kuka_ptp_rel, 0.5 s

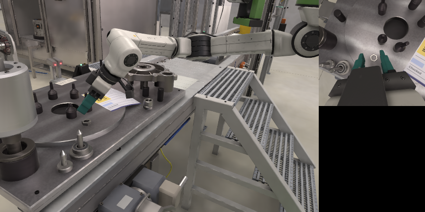R joints -53 77 -72 61 -132 69 -142, 415 744 254, 16 58 -80, 97 -25 0, 46. Torso joints 391. Camera -292 716 587, 86 -27 -43, -28 -96 6

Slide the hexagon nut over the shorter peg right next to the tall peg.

PTP_REL {A1 0.24, A2 -0.18, A3 -0.01, A4 -0.04, A5 0.19, A6 -0.41, A7 -0.51}
